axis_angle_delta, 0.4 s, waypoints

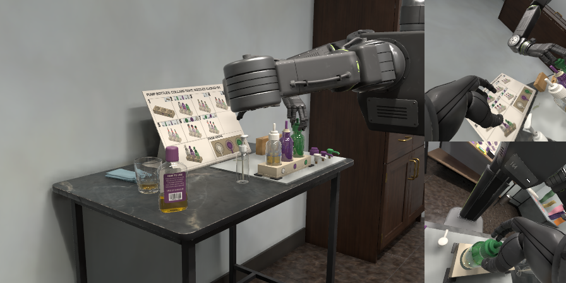R 441 -126 147, 0 0 -100, -86 51 0, 43, tips 13 11 105, 20 67 105, 5 67 105, -8 34 56, -18 33 50. L 475 141 221, 48 -43 -77, -57 52 -64, 25, tips 6 -21 104, 17 -79 105, 5 -37 53, -9 -36 47, -18 -35 42. Base. Camera -310 1153 397, 65 -73 -20, -75 -66 -1

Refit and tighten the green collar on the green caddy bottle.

right position: 0.0 -0.2 0.0; rotation: -0.18 0.01 0.98 2.7; gripper: 4.3; thumb: 0.0 -0.1 0.0; index: 0.0 0.0 0.0; middle: 0.0 0.0 0.0; ring: 0.0 0.0 0.0; little: 0.0 0.0 0.0
left position: 0.0 -0.1 0.0; rotation: -0.80 -0.08 -0.60 0.1; gripper: 2.5; thumb: 0.0 0.0 0.0; index: 0.0 0.0 0.0; middle: 0.0 0.0 0.0; ring: 0.0 0.1 0.0; little: 0.0 0.0 0.0
base: 0.0 0.0 0.0
